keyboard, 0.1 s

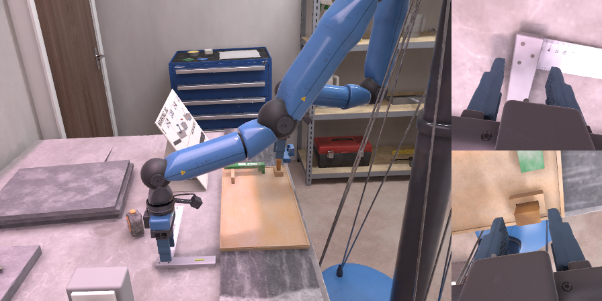R 160 574 1241, -10 100 0, 1 0 100, 46. L -184 641 810, 0 100 0, 0 0 100, 48. Base. Camera 689, -2 41 91, 100 5 0

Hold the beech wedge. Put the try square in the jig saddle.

R> f3 L> f3
